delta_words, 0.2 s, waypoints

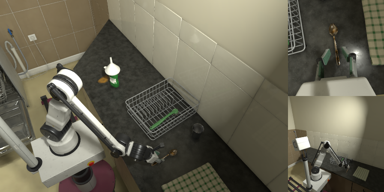R 86 1198 575, 48 83 27, 49 0 -87, 40. Camera 1255, 0 75 66, 100 1 0

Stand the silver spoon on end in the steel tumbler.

R right 4 down 15 away 3
